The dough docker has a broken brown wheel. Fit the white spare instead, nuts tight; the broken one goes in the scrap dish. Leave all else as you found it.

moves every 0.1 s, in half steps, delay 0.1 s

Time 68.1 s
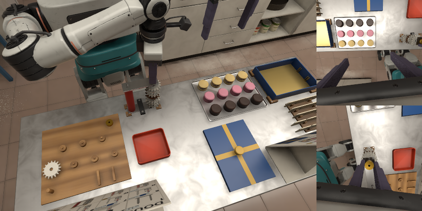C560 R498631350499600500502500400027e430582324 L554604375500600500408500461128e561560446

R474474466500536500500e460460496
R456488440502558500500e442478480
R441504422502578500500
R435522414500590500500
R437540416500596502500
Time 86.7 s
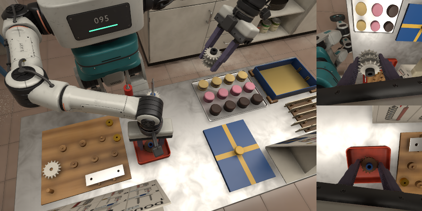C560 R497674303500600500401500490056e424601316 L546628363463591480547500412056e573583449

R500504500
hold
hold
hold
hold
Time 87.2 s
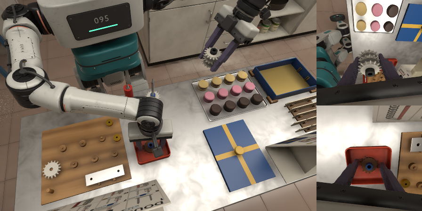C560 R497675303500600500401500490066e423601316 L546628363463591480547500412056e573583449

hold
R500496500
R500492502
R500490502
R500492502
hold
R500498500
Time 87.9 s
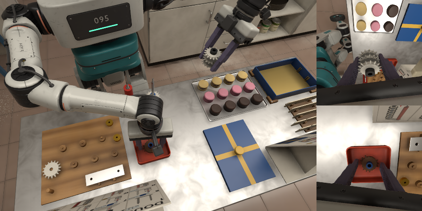C560 R497673303500600500401500490066e423600316 L546628363463591480547500412056e573583449

R500498500500500498460
R500500500500500498460
R498500500500500500460
hold
R500500500
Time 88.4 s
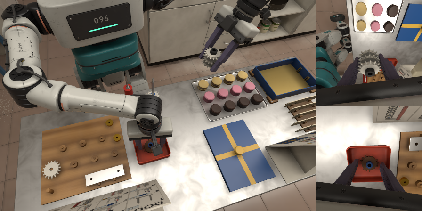C560 R497673303500600500401500490058e423600316 L546628363463591480547500412056e573583449

R500500500500500500465
hold
hold
hold
hold
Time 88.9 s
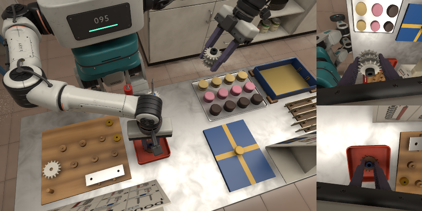C560 R497673303500600500401500490019e423600316 L546628363463591480547500412056e573583449

hold
hold
R500488500
R500472500498500500500
R494456498498502502500
R482450494
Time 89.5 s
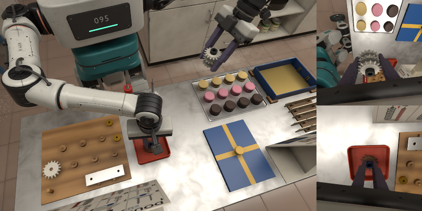C560 R497668303500600500401500490019e422597316 L546628363463591480547500412056e573583449

R460464488500506500500
R436482482500508500500
R412494473502510500500
R396498467502514500500
R390500465502514500500e398494485
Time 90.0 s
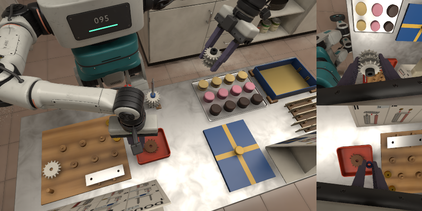C560 R480662298501600499400500497019e403594311 L546628363463591480547500412056e573583449

R388500465502514502500e400490495
R388500467500514502500e400498501
R388500467500514502500e402502507
R388500467502514502500
R388500465502514502500
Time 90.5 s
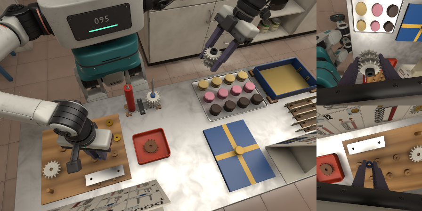C560 R450662288501600499401501511019e375594311 L546628363463591480547500412056e573583449

R390500465500516502500
R392500467500514502500
R404502471500512502500
R422504477500510502500
R450510484500508502500
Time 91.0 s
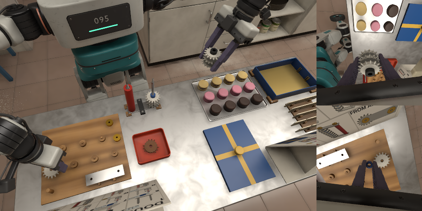C560 R421662280500600500403500524019e355597318 L546628363463591480547500412056e573583449

R472514490
R488510496500502500500
hold
hold
hold
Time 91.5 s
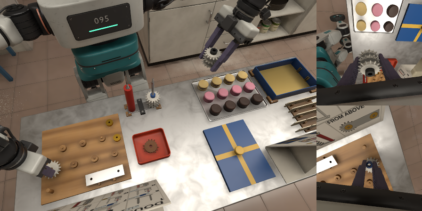C560 R416664278500600500404500527019e353598319 L546628363463591480547500412056e573583449

hold
R498506510500504500500
R494512520500506500500
R494520518500504500500
R496522512500504500540e490502506
R498518506500502500540e494498504
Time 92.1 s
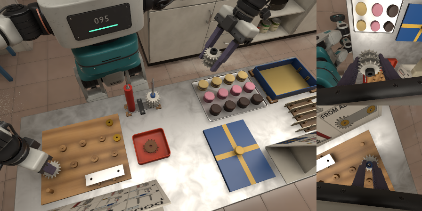C560 R415667281500600500405500530019e350599320 L546628363463591480547500412056e573583449

R500510502500500500540
R500504500500500500540
R500502500500500500530
hold
hold
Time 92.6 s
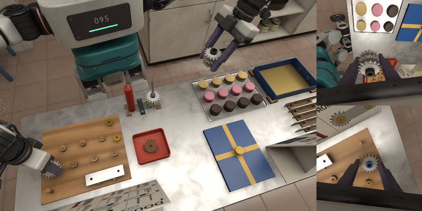C560 R415669282500600500405500530060e350599320 L546628363463591480547500412056e573583449

hold
hold
R498506500
R498510500
R498512500
R500510500
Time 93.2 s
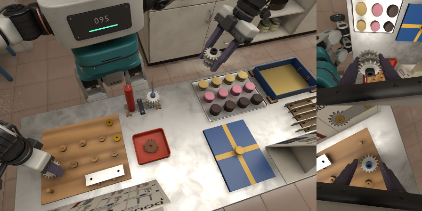C560 R414671282500600500405500530070e350599320 L546628363463591480547500412056e573583449

R500506500
hold
R500502500500500500477
hold
hold
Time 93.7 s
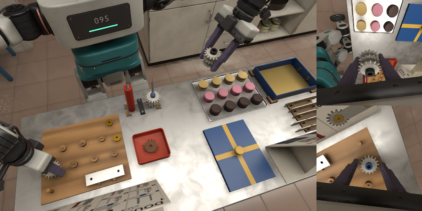C560 R414672282500600500405500530070e350600320 L546628363463591480547500412056e573583449

hold
hold
hold
hold
hold
R500490500
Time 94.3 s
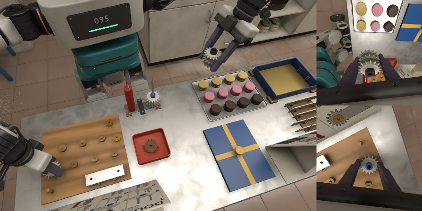C560 R414672282500600500405500530056e350600320 L546628363463591480547500412056e573583449

R500478502502500498500
R502464504
R508452506
R522450518
R538454530
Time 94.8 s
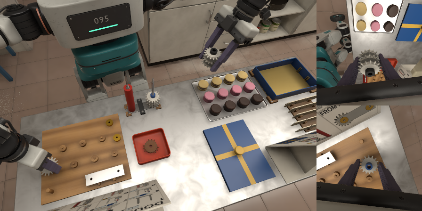C560 R416662284501600500405501531056e350597321 L546628363463591480547500412056e573583449

R554458542
R566458552
R572458557e546468484
R572456559e548464486
R572456559
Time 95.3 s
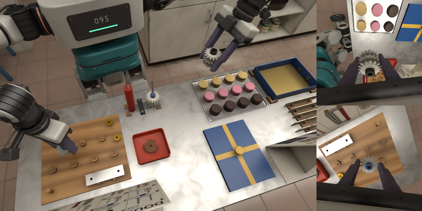C560 R434650298500600500405500530056e361589317 L546628363463591480547500412056e573583449

R572458559
R572458559
R572456559
R572456557e570462499
R574458557e572460505
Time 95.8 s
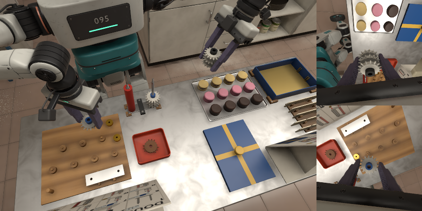C560 R454638314500600500405500530056e379580315 L546628363463591480547500412056e573583449

R574462559
R574464561
R576472561
R578484563
R578494563
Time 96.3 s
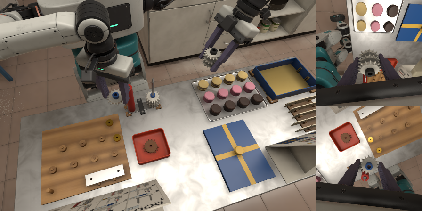C560 R474630331500600500405500531056e401572318 L546628363463591480547500412056e573583449

R578498561e580482527
R568500552
R554502544
R536502530
R522500516
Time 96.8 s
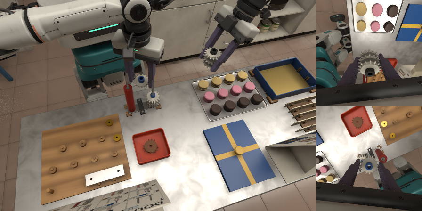C560 R491630344500600500405500530056e418570324 L546628363463591480547500412056e573583449

R510500508
R502500502
hold
hold
R508502506500500502500
R518502514
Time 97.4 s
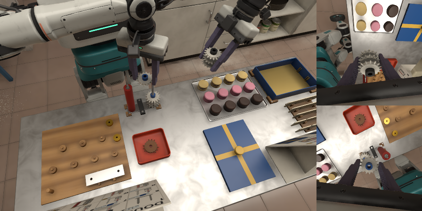C560 R492630345501600501405501530056e420570325 L546628363463591480547500412056e573583449

R526504520498500502500
R528508520
R520516514
R510524506
R502528500
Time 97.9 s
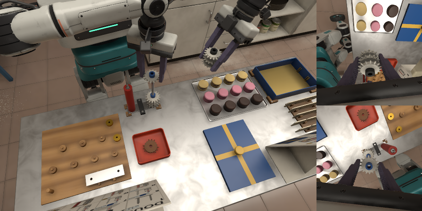C560 R498632350499600500405499530056e427571328 L546628363463591480547500412056e573583449

R500528500
R500530500
R500532500
R500538498
R500544498
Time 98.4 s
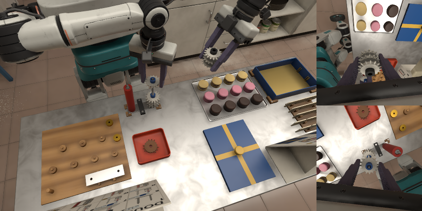C560 R498641350499600500405500530056e427575326 L546628363463591480547500412056e573583449

R500550500
R500554500
R500552500e502516494
R500544500500500500514
R498530500
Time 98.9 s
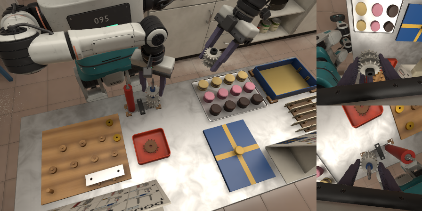C560 R498655349499600500405500530056e428580324 L546628363463591480547500412056e573583449

R500516500
R500506500
hold
hold
hold
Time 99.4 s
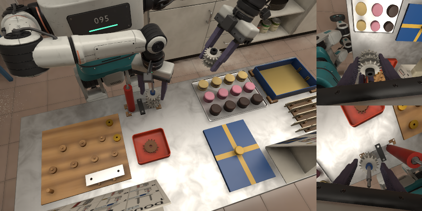C560 R498658350499600500405499530070e429581324 L546628363463591480547500412056e573583449

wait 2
R500484500
R500466500500500498500
R500444500
R500426500
R500416500
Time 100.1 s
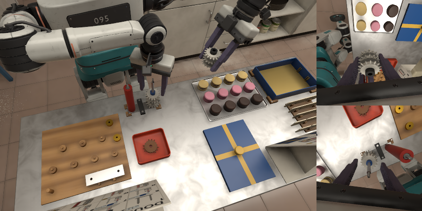C560 R498647350501600500405501530070e427576325 L546628363463591480547500412056e573583449

R498414500500500500482
R496422496500502500500
R492434486500506502500
R482458466500512502500
R470484444500520500500
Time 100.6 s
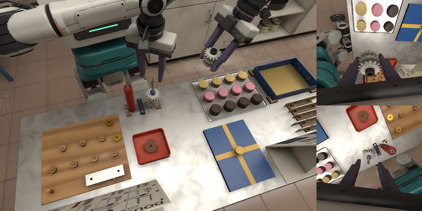C560 R496628346500600500406500535052e424569328 L546628363463591480547500412056e573583449

R457502418500528500500e444500474
R447512402500534500500e436506470
R445524398500538500500e436516468 L490500498
R445538398500538500500e440522470 L478500494
R447550402500538500500 L460500488
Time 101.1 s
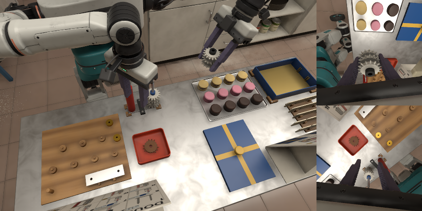C560 R483632320501600500422500563052e407572319 L543628362463591480547500412056e573582449

R451560406500538500500 L442500482
R451566408500538500500 L426500477
R451566410498538502500 L416500475e490466468
R453566410498538500500 L412498475
R453564412498536500500 L416498475
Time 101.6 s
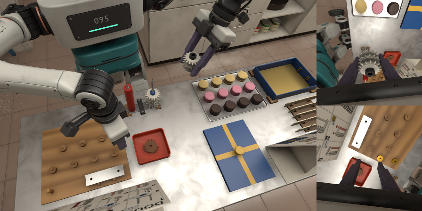C560 R469650295500600500450500587052e396582313 L523628356464591481547500412056e570572440

R455560418498534500500 L422498477
R463552428500530500500 L434500480
R472538448500520500500 L454500486
R484522468498512500500 L472498492
R494510486498506500500 L486498498
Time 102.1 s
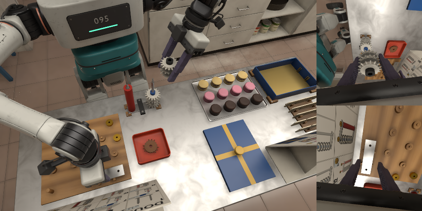C560 R460663278500600501472499596052e393590311 L508628351463591480547500412056e565564432

R498502496
hold
hold
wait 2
R500508500 L492500498
R498518500 L480502494
